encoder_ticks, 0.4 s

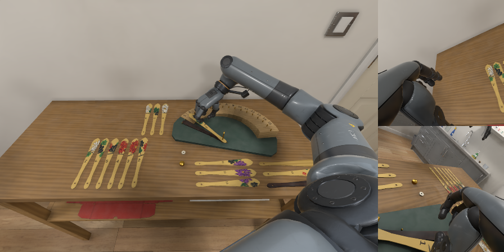R joints 38 65 -31 81 116 -84 -77, 559 -312 78, -1 14 -99, -3 99 14, 11, tips 17 27 108, 26 65 109, 6 44 74, -13 40 66. L joints 24 61 7 129 60 -103 37, 516 319 295, 0 0 -100, -100 0 0, 96, tips 17 13 122, 29 -106 123, 6 -107 125, -18 -107 121. Torso joints 633. Base. Head -25 46. Camera 123 -35 569, 63 -29 -72, -42 -91 0
2482,2788,1700,2972,3370,1092,1172,11,17,27,108,26,65,109,6,44,74,-13,40,66,2323,2740,2125,3514,2730,882,2466,96,17,13,122,29,-106,123,6,-107,125,-18,-107,121,633,0,0,2048,1763,2571

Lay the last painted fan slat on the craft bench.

2487,2763,1682,2912,3359,1074,1113,11,17,27,108,25,65,109,6,44,74,-13,40,67,2324,2740,2125,3513,2730,881,2466,96,17,13,122,29,-106,123,6,-107,125,-18,-107,121,632,0,0,2048,1763,2571
